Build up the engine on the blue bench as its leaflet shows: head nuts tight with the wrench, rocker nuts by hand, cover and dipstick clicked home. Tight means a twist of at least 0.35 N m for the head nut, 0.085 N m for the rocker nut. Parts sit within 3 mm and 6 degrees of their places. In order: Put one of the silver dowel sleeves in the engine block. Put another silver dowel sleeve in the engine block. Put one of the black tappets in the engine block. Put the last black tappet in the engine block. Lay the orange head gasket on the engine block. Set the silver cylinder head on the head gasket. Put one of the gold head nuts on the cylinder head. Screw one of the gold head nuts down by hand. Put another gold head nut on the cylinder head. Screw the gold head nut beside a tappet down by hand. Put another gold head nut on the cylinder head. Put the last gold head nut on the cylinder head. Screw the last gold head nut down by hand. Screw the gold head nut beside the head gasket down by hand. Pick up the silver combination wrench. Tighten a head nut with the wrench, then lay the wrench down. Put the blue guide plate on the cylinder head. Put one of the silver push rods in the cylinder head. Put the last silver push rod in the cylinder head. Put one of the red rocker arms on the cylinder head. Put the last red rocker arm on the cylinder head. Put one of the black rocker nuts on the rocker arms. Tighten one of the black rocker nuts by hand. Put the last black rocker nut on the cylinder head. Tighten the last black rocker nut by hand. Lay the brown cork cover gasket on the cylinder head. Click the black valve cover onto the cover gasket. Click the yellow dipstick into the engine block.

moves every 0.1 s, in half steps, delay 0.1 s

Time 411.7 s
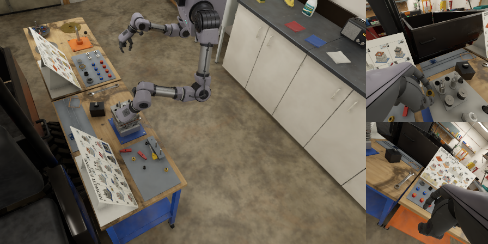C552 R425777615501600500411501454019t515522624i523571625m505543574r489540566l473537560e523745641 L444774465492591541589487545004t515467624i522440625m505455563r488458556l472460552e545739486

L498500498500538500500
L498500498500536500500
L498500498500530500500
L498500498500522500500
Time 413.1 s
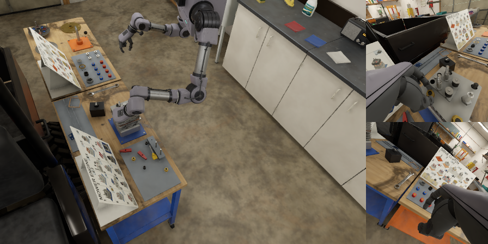C552 R425777615501600500411501454019t515522624i523571625m505543574r489540566l473537560e523745641 L444773464508591541599487509004t514467624i522440625m505455563r488458556l472460552e538735479

hold
Lt500501500i500499499
Lt500501500
Lt500503500i500497500
Li500498500
Li500498500m500501504r500501503l500501503
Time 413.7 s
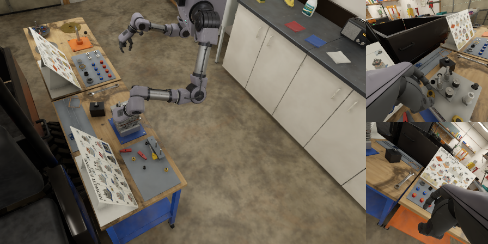C552 R425777615501600500411501454019t515522624i523571625m505543574r489540566l473537560e523745641 L444773464508591541599488509008t515469624i522437625m505455563r488458556l472460552e538735479

Lt500501500m500500506r500502506l500501504
L500496500m500500506r500502508l500501505
L500488500m500500506l500501504
L502486498498496500500m500501505r500500504l500501504
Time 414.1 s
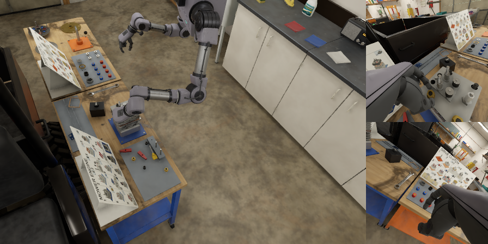C552 R425777615501600500411501454019t515522624i523571625m505543574r489540566l473537560e523745641 L444772464508591541599487509011t514471624i522435625m505456568r489460562l473461555e538735479

L503488497496490499500t501501500r500500502
L506492499492482500500m500500502
L506492499486476501500r500500501
L506490499484470503500
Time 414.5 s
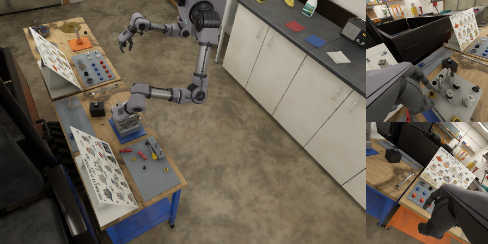C552 R425777615501600500411501454019t515522624i523571625m505543574r489540566l473537560e523745641 L444770464505592539598488516011t515472624i522435625m505457573r489460565l473462559e540735479

L506488499484468503500
L506488499484468501500
L505488497482470502500
L506490499484470501500
